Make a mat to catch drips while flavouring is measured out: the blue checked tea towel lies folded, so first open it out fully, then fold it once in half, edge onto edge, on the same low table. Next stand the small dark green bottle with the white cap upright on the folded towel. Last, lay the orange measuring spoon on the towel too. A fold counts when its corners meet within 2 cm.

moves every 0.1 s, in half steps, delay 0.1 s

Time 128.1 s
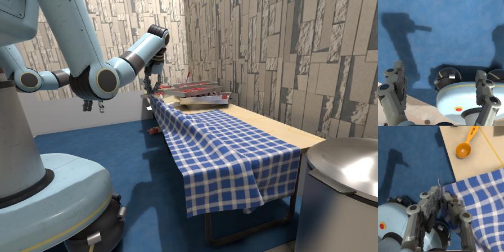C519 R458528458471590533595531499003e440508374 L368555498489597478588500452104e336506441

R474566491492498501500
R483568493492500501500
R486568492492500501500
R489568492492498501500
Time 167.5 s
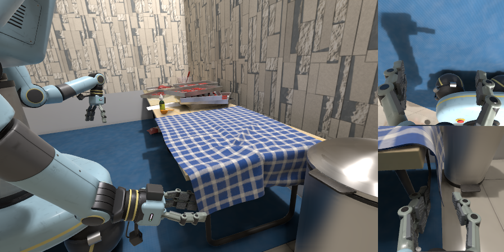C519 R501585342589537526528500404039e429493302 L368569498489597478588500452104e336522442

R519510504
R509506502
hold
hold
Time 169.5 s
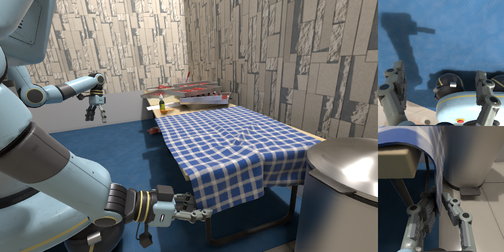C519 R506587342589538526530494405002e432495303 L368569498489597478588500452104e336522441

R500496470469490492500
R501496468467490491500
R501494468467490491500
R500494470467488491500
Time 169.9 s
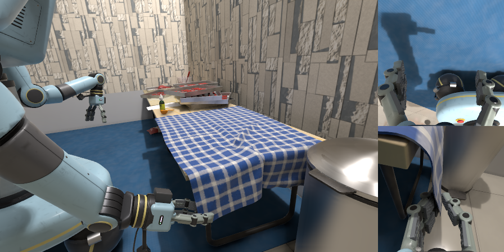C519 R506586336589538524536471411002e433492301 L368569498489597478588500453104e336522441

R500494470466488492500
R500494470466490492500
R500492473467490491500
R501488476468488489500
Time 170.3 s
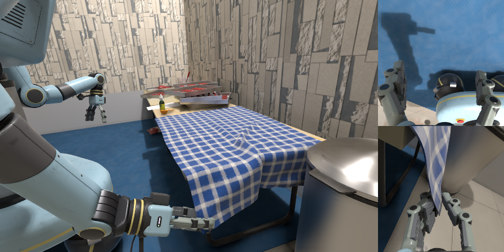C519 R506584330590538522540448424002e434489298 L368569498489597478588500453104e336522441

R499482477468486489500
R497476480471484489500
R497472483471482489500
R497470483471482489500
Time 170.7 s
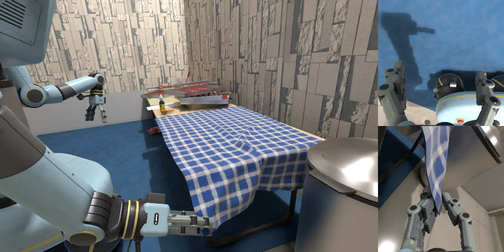C519 R506579325590536523543430443002e435485296 L368569498489597478588500452104e336522441

R496468485471482489500
R496468485472482487500
R498468486472482487500
R496470485471482489500
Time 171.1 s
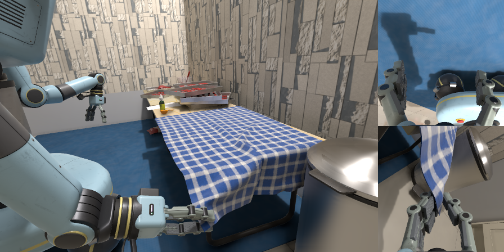C519 R505572322590534528542417465002e437478292 L368569498489597478588500453104e336522441

R496472485471482489500
R498474486474484488500
R498480489482488491500
R499488494488492493500
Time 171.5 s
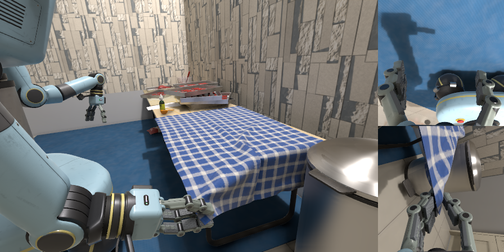C519 R505566319589533533539409487002e440471289 L368569498489597478588500453104e336522441

R500496497
hold
hold
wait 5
R497498498497500500500
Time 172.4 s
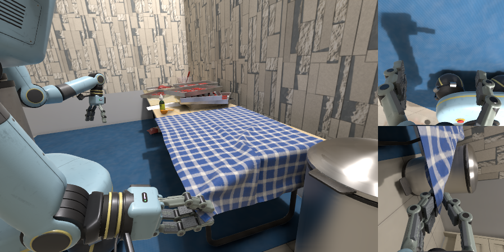C519 R505564319588532534537407492002e440470288 L368569498489597478588500452104e336522442

R492494497494500498500
R488488496491500496500
R485484497490500493500
R482480494489500492500
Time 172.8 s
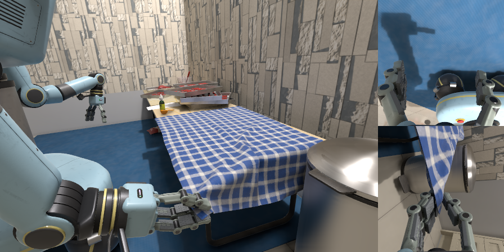C519 R503562318589532532535407496002e440468287 L368569498489597478588500452104e336522442

R482478494486502492500
R482478494486502492500
R485480494488502493500
R488486496490500493500
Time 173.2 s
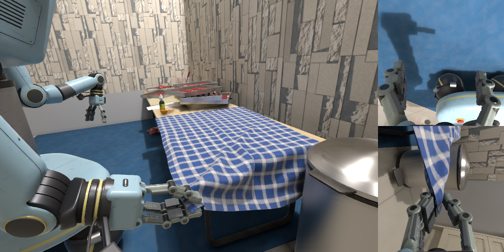C519 R500558317591530528531405504002e437464286 L368569498489597478588500453104e336522441

R492492497494500495500
R496498499
hold
hold
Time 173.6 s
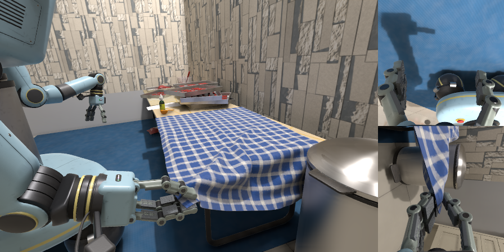C519 R498555317592529527528404508002e436463285 L368569498489597478588500452104e336522441

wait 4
R499514502503502502500
R496526505506502505500
R493542510511504508500
R491556513516506512500
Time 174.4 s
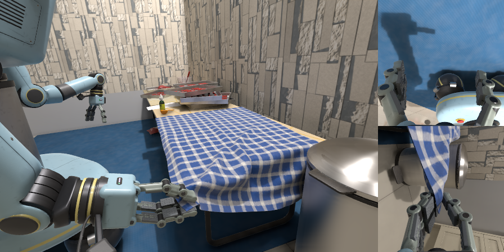C519 R497557317592529527529404506002e435465286 L368569498489597478588500452104e336522442

R491564516519508514500
R492562514519508514515
R492554511518506513500
R488542509512504511528
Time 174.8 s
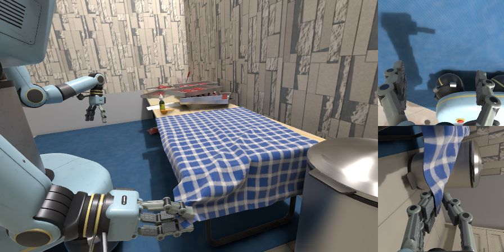C519 R496570320590534526537408491005e430475290 L368569498489597478588500453104e336522442

R489524505507504508500
R487508498503502502513
R476494492
R465486490499500502507
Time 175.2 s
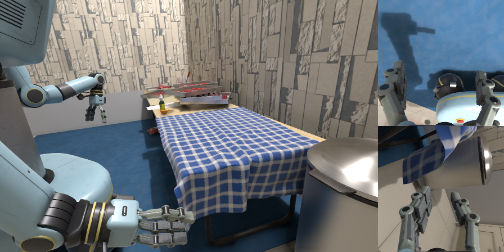C519 R493575321589537526541410484039e427478292 L368569498489597478588500453104e336522442

R462472492502504501500
R466456495503508500505
R486432505507514500500
R508416516509522502500
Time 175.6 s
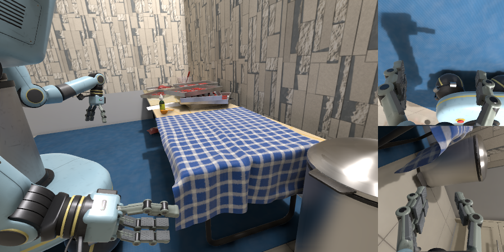C519 R486569319590537523542411482050e422472289 L368569498489597478588500452104e336522441

R523408527510526503500
R528410536512524501500
R535422553514520498500
R541436570515518496500
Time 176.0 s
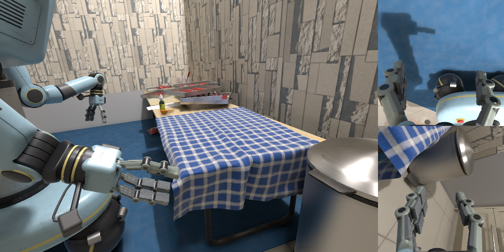C519 R489550325592538511539413469050e429458284 L368569498489597478588500453104e336522441

R546446579516514495500
R550450584518512493500
R549450586518512493500
R548452587516512495500
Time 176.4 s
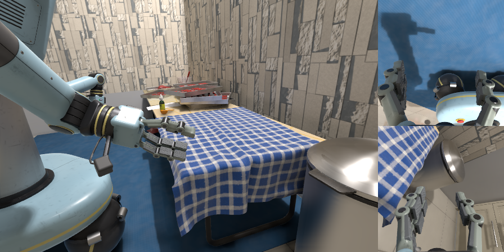C519 R497539338593536505534416457050e442460285 L368569498489597478588500452104e336522441

R548460587517512497500
R550470587517512500500
R551482590520510507500
R553494594521510513500
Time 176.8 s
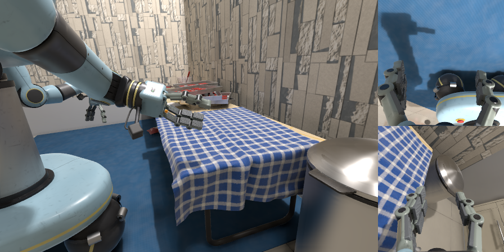C519 R509528359594533500527423442050e456470291 L368569498489597478588500452104e336522441

R553502596521508515500
R553506596523508517500
R554506595524508515500
R553504596524508515500
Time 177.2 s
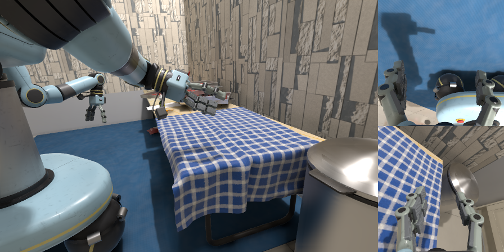C519 R520528379590543499530436429050e470482304 L368569498489597478588500452104e337522441

R552504595523508517500
R552506595521508518503
R548514590521508523500
R543520584518508526503
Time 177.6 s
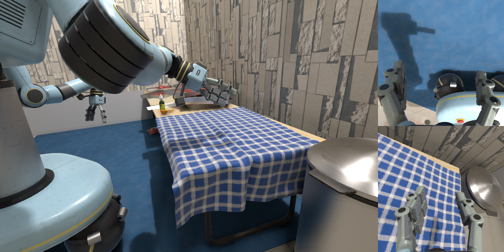C519 R532528399584554500531452418053e475497320 L368569498489597478588500452104e337522441

R538528577513508529500
R533534574511508535500
R531534573510508537500
R531534570511508535503
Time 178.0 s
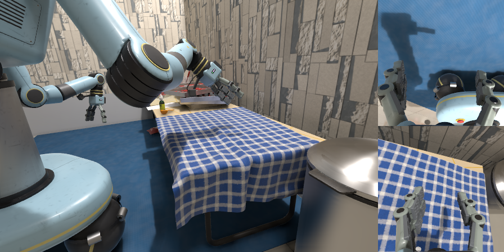C519 R540533416570571501534468411056e479505340 L368569498489597478588500452104e337522441

R531534570511508535500
R532534571511508535500
R531532573511508535500
R529534571511508535503
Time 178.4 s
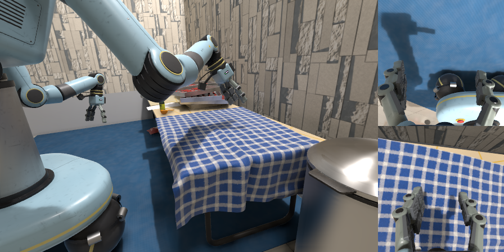C519 R546539430552585502534481408059e484507360 L368569498489597478588500452104e337522441

R531532570510508534500
R529532566508508533500
R521524553508506526500
R514518535507504518500
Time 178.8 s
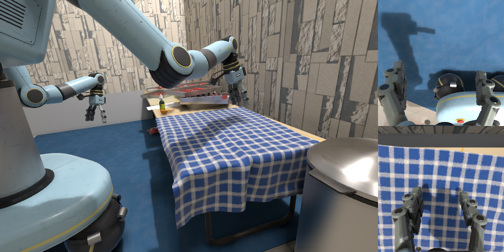C519 R554546447526596506530498405062e490502382 L368569498489597478588500452104e337522441

R505512516
R499508504500502503500
hold
R501502498
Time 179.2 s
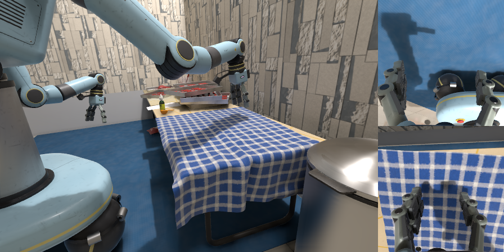C519 R555548452517598509528503404062e491498388 L368569498489597478588500452104e336522441

R501504498
R501514498
R501526498
R500538500
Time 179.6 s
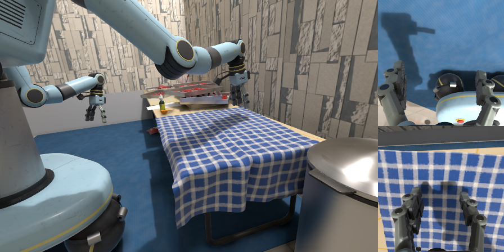C519 R556550451517598508528503404062e491498389 L368569498489597478588500453104e336522442

R500546500
R500544500
R500536500
R500522503
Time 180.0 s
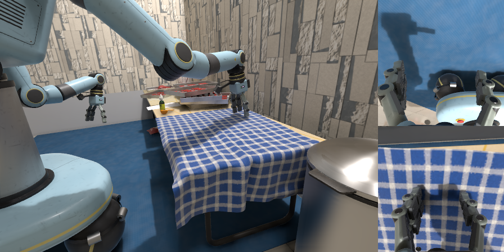C519 R556558451517598508528503404062e490499390 L368569498489597478588500452104e336522442

R501512506
R500510517500498500500
R501508528500494500500
R503508537502494501500
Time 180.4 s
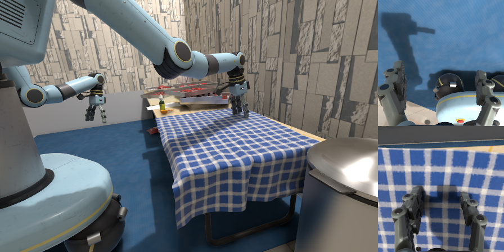C519 R556559454518598508529502404062e490498393 L368569498489597478588500452104e336522441

R503508540503494500500
R503508537503494500500
R500508530
R500508520502498501500
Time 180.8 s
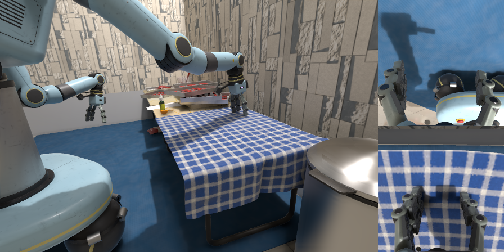C519 R557559461517598509533503406062e490494401 L368569498489597478588500452104e336522441

hold
hold
hold
hold
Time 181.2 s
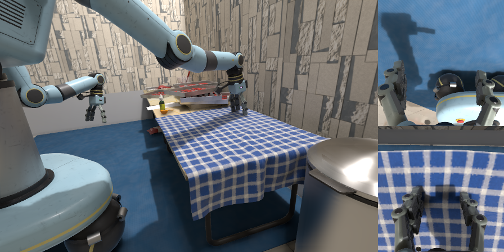C519 R557560463517598509534502406062e490492404 L368569498489597478588500453104e336522441

hold
hold
hold
hold
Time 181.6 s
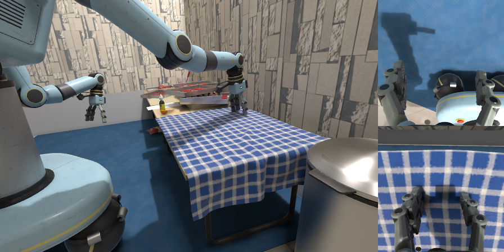C519 R557560463517598509534503406062e490492404 L368569498489597478588500453104e336522442

hold
hold
hold
hold
hold
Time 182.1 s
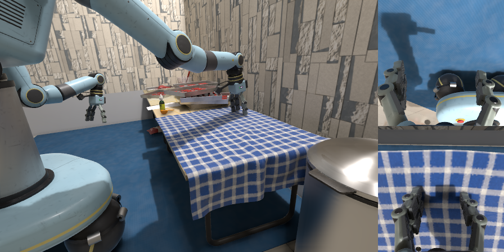C519 R557560463517598509534503406062e490492404 L368569498489597478588500453104e336522442

hold
R497504500
R496494499
R481474496
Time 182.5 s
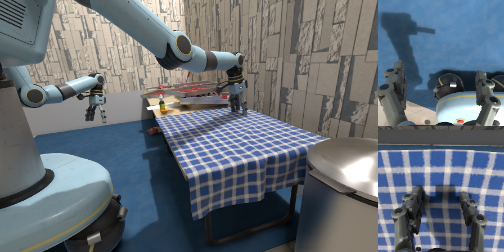C519 R556559463517598509534503406062e490492404 L368569498489597478588500453104e336522442

R464458488501496498500
R451460486500488500500
R443474486500480500500
R443488490500470500500
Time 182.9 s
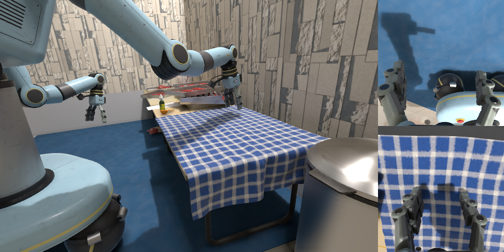C519 R549551461517598510539503408062e487499396 L368569498489597478588500453104e336522442

R443498490499464502500
R444502491499462502500
R446504493502462501500
R446504493502462501500
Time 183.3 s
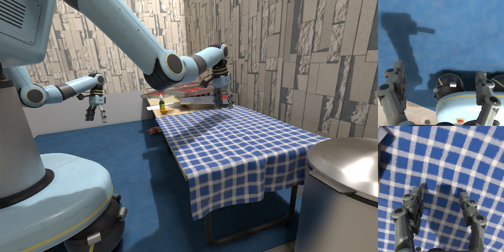C519 R537550459514598514561503421062e483505388 L368569498489597478588500452104e337522442

R446504493499462502500
R446504493499462502500
R446504493500464500500
R446502493502464501500
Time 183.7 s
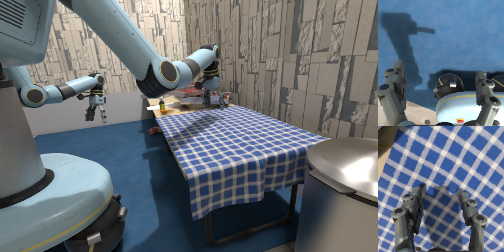C519 R525551457509598518580503440062e479510382 L368569498489597478588500453104e336522442

R446502493502462501500
R447504491500462500500
R447504491500464500500
R446504493499464502500
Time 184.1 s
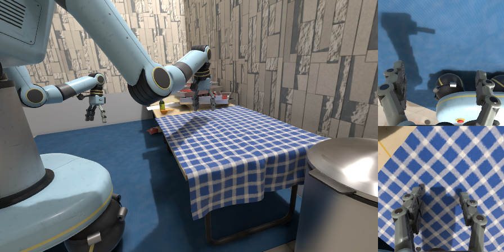C519 R514551456505598520593503465062e474513377 L368569498489597478588500453104e336522442

R446504493499462502500
R446502493500462500500
R447502491502464501500
R447502491502464501500
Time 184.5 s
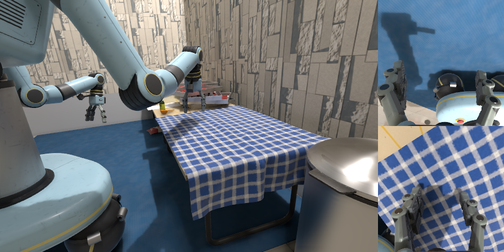C519 R503551454499598520600503491062e469516375 L368569498489597478588500452104e336522442

R446504493500462500500
R446504493500462500500
R450506493500466500500
R464518496500474500500
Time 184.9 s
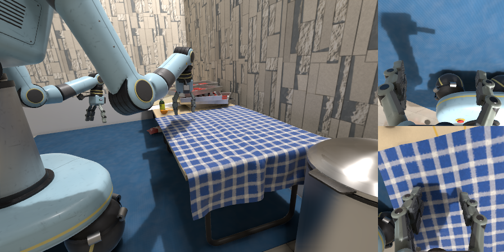C519 R493551453494598520599503516062e462519373 L368569498489597478588500452104e336522442

R478532496499484502500
R490538497
R496536499
R499526502
